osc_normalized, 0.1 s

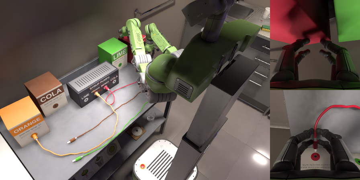R 543 -310 59, -2 0 -100, -14 99 0, 1, tips 19 -8 147, 18 9 147, -18 14 146, -18 -13 146. L 737 -241 217, 64 -34 -68, 47 88 0, 27, tips 18 21 147, 18 -22 147, -18 -22 147, -18 22 146. Base. Camera -212 684 1025, 45 -51 -73, -72 -69 4

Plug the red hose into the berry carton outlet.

[0.031, 0.009, 0.000, 0.000, 0.000, 0.000, 1.00, 0.000, 0.000, 0.000, 0.000, 0.000, 0.000, 0.000, 0.000, 0.000, 0.000, 0.000, 0.000, 0.000, 0.000, 0.000, 0.000, 0.000, 0.000, 0.55, 0.000, 0.000, 0.000, 0.000, 0.000, 0.000, 0.000, 0.000, 0.000, 0.000, 0.000, 0.000, 0.000, 0.000, 0.000]
